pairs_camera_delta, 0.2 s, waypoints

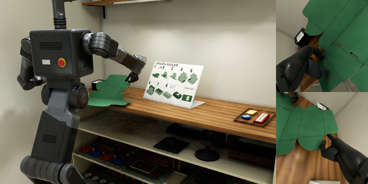R -35 -49 2033, 6 98 20, -52 -14 84, 0, tips 37 83 86, 27 145 95, 6 40 64, -10 38 59, -22 37 54. L -449 26 2076, 0 96 28, -69 20 -69, 51, tips 16 -15 124, 24 -82 125, 6 -79 125, -10 -40 66, -22 -39 60. Base. Camera 1367, -3 -97 -25

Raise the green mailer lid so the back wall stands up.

R: position x=-16 y=-9 z=+1 rotation rx=+1.5 ry=-2.7 rz=+0.2 thumb thumb_x=+0 thumb_y=+0 thumb_z=+0 index index_x=+0 index_y=-1 index_z=+2 middle middle_x=+0 middle_y=-1 middle_z=+0 ring ring_x=+0 ring_y=+0 ring_z=+0 little little_x=+0 little_y=+0 little_z=+0 | L: position x=+0 y=+20 z=+2 rotation rx=-0.5 ry=-0.2 rz=+0.6 grip=+1 thumb thumb_x=+0 thumb_y=-5 thumb_z=+0 index index_x=+1 index_y=-14 index_z=+0 middle middle_x=-1 middle_y=+0 middle_z=+0 ring ring_x=+0 ring_y=+0 ring_z=+0 little little_x=+0 little_y=+0 little_z=+0 | base forward=+0 left=+0 turn_left=+0.0
